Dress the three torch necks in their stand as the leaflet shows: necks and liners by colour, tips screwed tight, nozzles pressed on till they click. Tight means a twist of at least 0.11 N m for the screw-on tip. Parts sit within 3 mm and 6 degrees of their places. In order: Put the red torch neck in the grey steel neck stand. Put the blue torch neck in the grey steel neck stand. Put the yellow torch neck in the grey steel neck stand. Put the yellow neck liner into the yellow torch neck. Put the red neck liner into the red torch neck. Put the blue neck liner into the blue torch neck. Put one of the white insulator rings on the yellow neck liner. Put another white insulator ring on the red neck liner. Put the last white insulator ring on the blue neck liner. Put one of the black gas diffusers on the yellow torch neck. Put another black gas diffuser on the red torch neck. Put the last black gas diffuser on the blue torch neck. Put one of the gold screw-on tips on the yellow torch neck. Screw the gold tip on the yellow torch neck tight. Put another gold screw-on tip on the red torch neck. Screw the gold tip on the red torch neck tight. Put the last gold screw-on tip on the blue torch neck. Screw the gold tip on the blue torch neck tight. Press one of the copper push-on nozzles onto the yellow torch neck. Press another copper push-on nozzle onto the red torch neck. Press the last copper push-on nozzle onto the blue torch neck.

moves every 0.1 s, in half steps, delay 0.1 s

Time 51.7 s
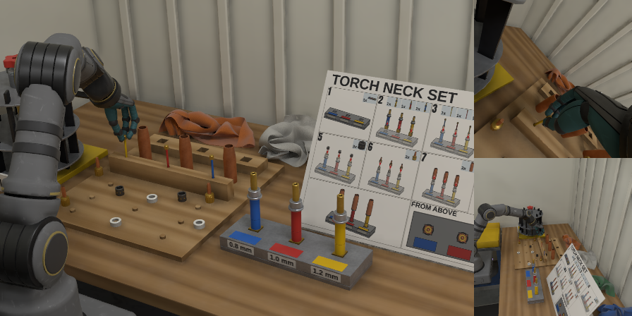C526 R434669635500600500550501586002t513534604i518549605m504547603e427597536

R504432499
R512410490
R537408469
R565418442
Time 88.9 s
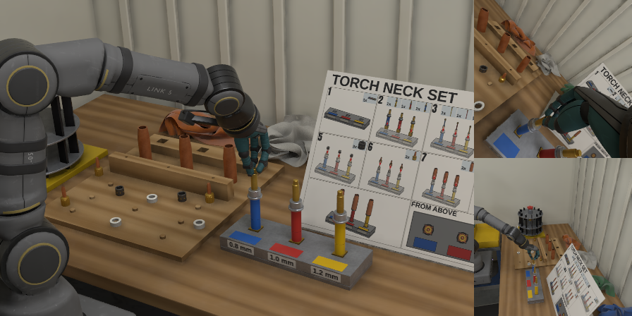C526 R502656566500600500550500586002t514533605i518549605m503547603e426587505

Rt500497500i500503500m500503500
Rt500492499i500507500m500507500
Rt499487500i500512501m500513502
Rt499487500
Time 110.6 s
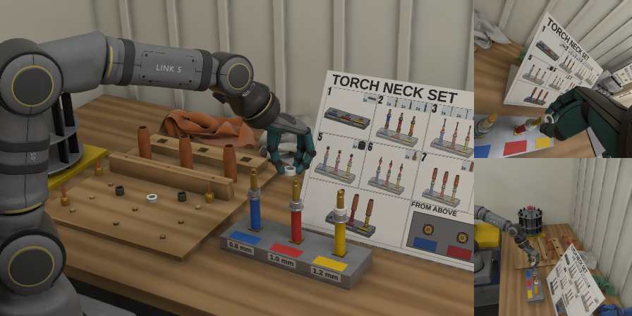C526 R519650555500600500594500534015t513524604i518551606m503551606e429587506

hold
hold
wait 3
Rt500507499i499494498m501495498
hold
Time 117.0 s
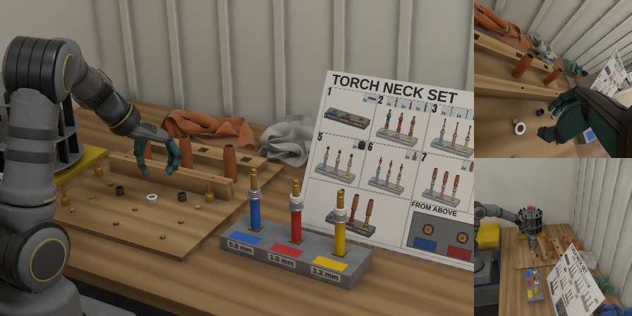C526 R453674602500600499597501526032t513517605i518562606m503562605e429591523

hold
hold
hold
hold
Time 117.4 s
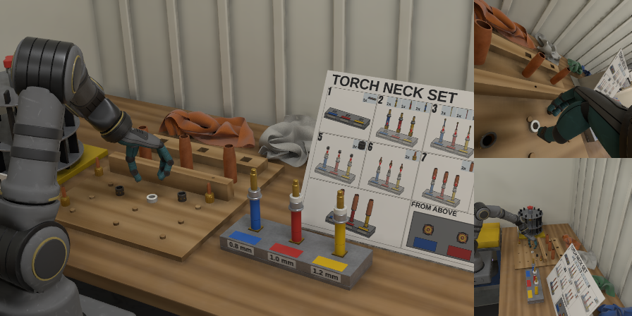C526 R450677604500600500597500526032t513517605i518562606m503562605e430593526

hold
hold
hold
R504498499
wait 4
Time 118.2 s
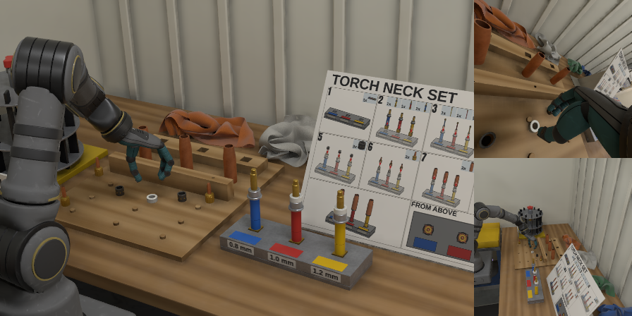C526 R450677604500600500597500526032t513517605i518562606m503562605e430593526

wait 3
R499520498
R499538498
R499554498
R499556498
R499550498
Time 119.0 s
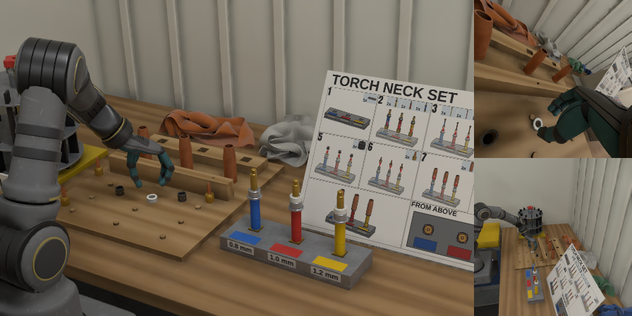C526 R450683604500600500597500526032t513517605i518562606m503562605e431594529

R501540498
R502526499
hold
hold
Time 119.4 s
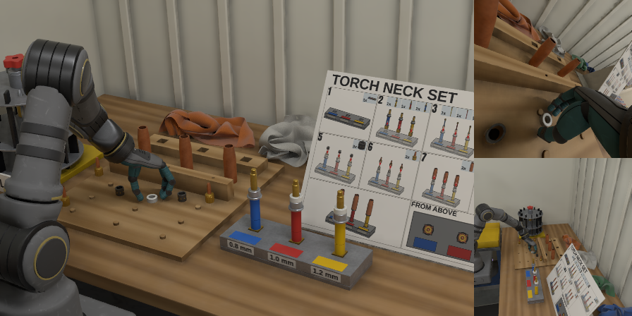C526 R450689604500600500597500526032t513517605i518562606m503562605e432596531

hold
Rt500503500i500496500m500498501
Rt500506500i500494500m500496501
Rm500495500
Rt500505500i500493500m500494500
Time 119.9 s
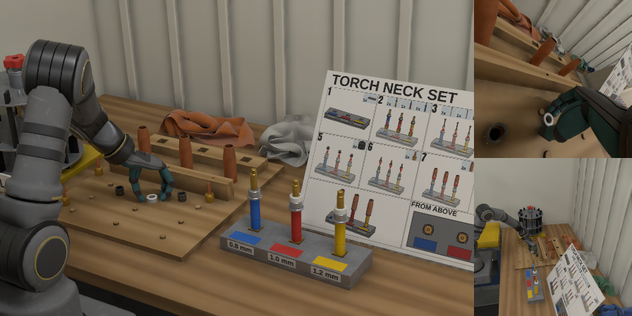C526 R450689604500600500597500526024t513521605i518557606m503559606e432596531

Rt500505500i500493500m500494500
Ri500493500m500495500
Ri500494499m500494500
Rm500499499
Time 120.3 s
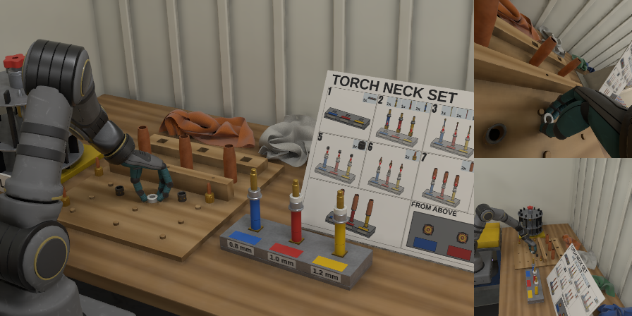C526 R450689604500600500597500526017t513524605i518554606m503553606e432596531

Rt501507498i500494498m500498499
R500498500t501509497i500494498
R504486499t501510497i499493498m500497499
R509466495
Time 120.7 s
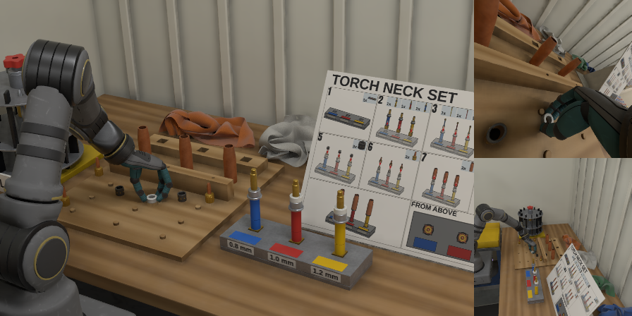C526 R450688604500600500597500526016t513525604i518553606m503553606e432595531

R530444481t500506499i499494499
R552426463m500498499
R576416446
R593412432t501508498
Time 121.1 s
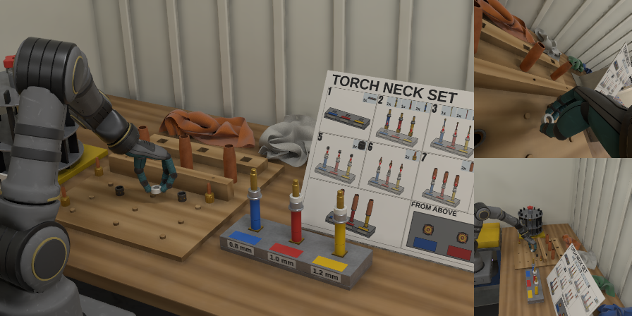C526 R454681601500600500597500526016t512524605i518552606m503552605e431593526

R602414426498500501500t502509498
R607416422t502510498i500494498
R611418421t502509498
R613420421
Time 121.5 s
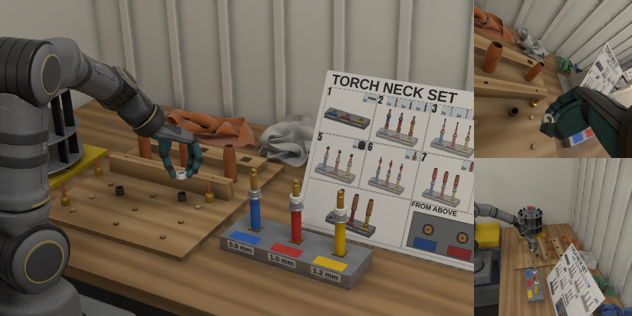C526 R472666588499600500597501526015t512524605i518552606m503553605e424587511

R614424418
R614426418
R615432420
R610440424
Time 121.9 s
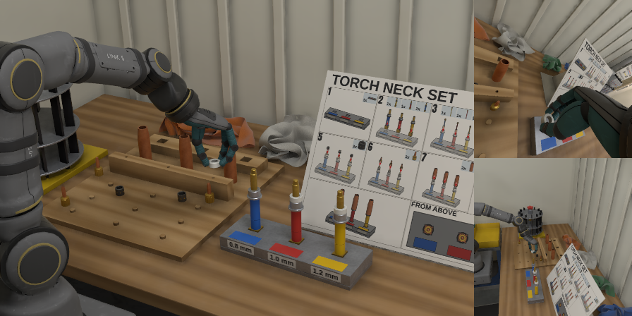C526 R489655576499600500597501526015t513524605i518552606m503553605e420587506

R594462434
R573482449
R545496469
R524500483t501508498
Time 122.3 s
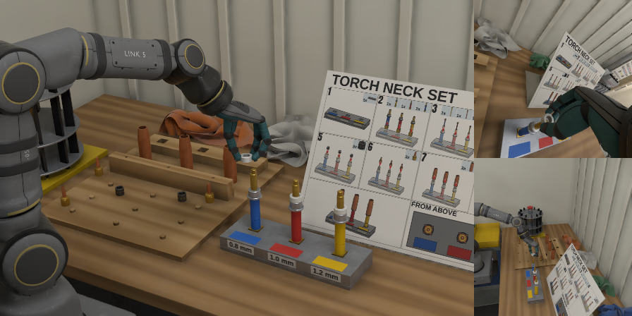C526 R500650568499600500597501526016t513524605i518552606m503553605e421587505

Rt501506498i499494498
hold
hold
Rt501508499i500495499
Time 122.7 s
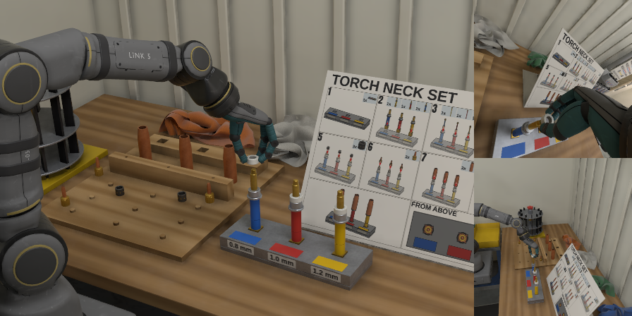C526 R502650567500600499597500526016t512524605i518552606m503552605e422587505

hold
hold
R501502502
hold
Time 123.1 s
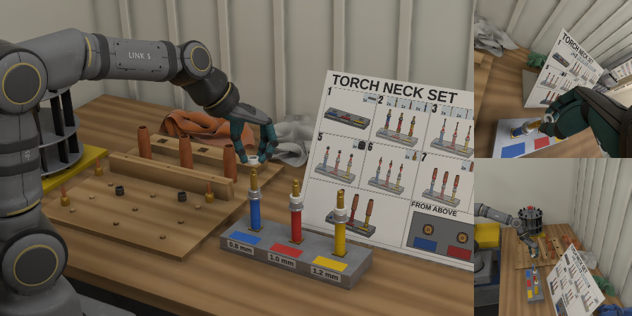C526 R502650567500600499597500526016t513524605i518552606m503552605e422587505

hold
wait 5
R500502500
R500504500
R501510502
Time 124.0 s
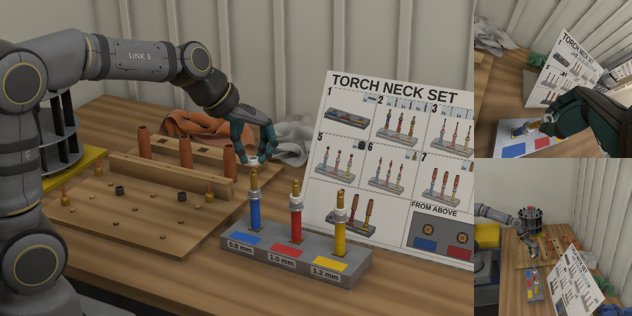C526 R502651567500600499597500526016t513524605i518552606m503552605e422587505

R501514502
R501518502
R502520499
R502524499
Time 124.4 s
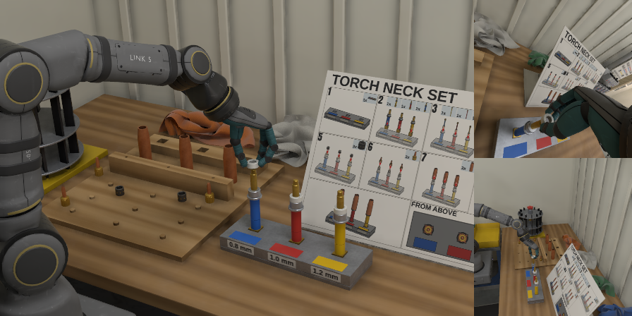C526 R502653567500600499597500526016t513524605i518552606m503552605e422587505

R502526499
R502530499
R500534500
R500536500
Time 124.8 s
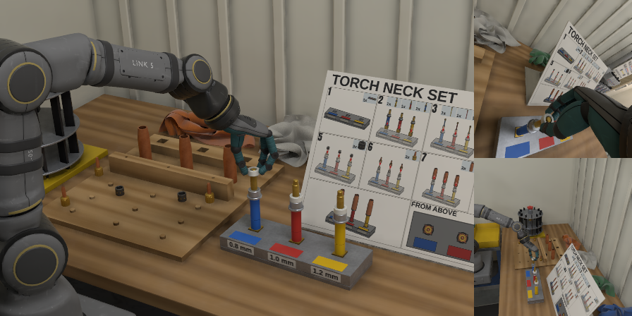C526 R502657567500600499597500526016t513524605i518552606m503552605e424587506

R501536502
R500532500
R502524501
R502516499
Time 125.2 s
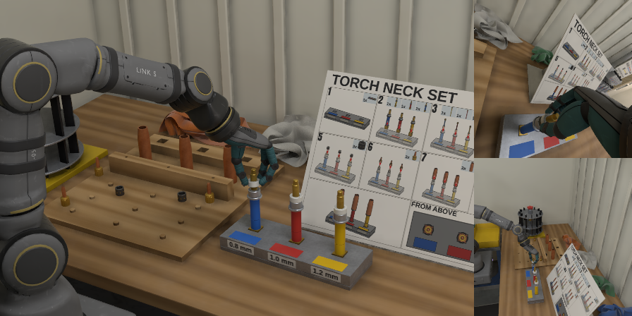C526 R502662567500600499597500526016t513524605i518552606m503552605e425587507

hold
hold
hold
hold
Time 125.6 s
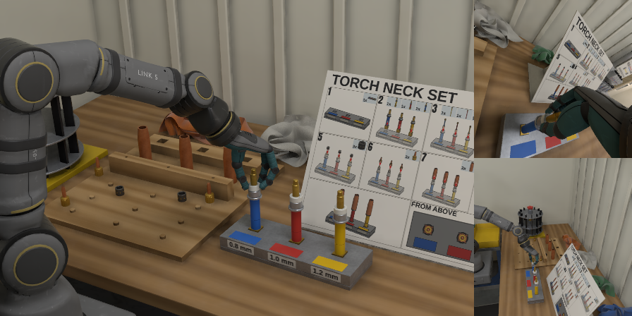C526 R502664567500600499597500526016t513524605i518552606m503552605e425587507

Rt501504499i500497499m500499500
Rt500499500i500499500m500499500
Ri500501500m500501500
Rt500499500i500502500m500502500
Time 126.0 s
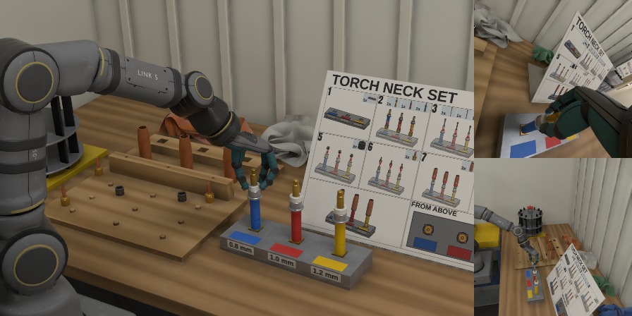C526 R502664567500600499597500526017t512523605i518553607m503553605e425587507

Rt500498500i500503500m500503500
Rt500497500i500503500m500503500
Rt500493499i500509499m500508499
Rt500495499m500506500
Ri500505499
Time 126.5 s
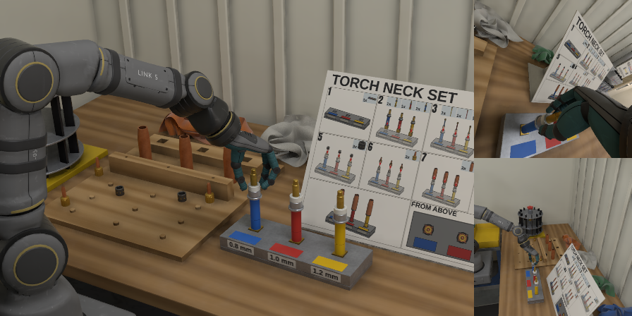C526 R502664567500600499597500526028t512518605i518559606m503559605e425587507

R501498502
R501490502t501500500
R501476502
R493454504
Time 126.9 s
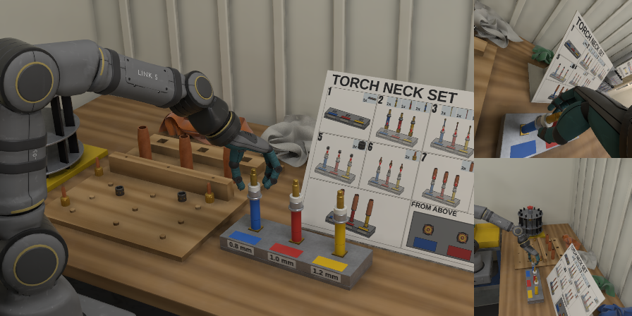C526 R502663567500600499597500526033t512516604i518562605m503561605e425587507

R482434511
R458430528
R425446550
R398470568
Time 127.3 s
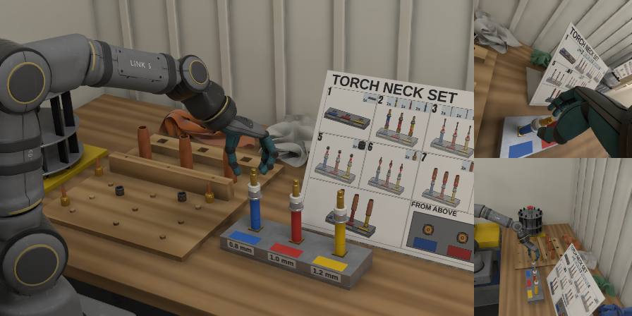C526 R499654569500600500597500526033t513517604i518562605m503561605e421587505

R383494578
R377510580
R377522580
R377530580
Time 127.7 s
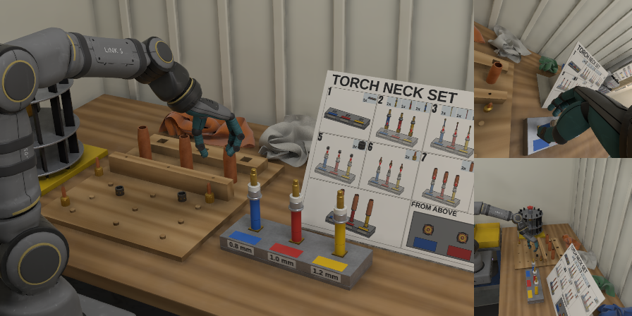C526 R481653580500600499597500526033t513517604i518562605m503561605e419587506

R377538580
R379544579
R381550579502500501500
R383556578e540516568
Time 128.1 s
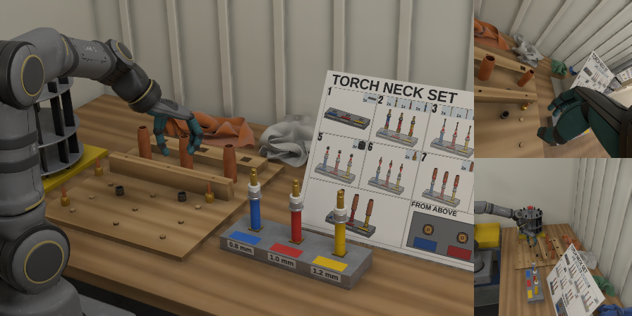C526 R463658592500600499597500526033t513517604i518562605m503561605e422587512

R384560576
R387564573
R393566569
R407562561
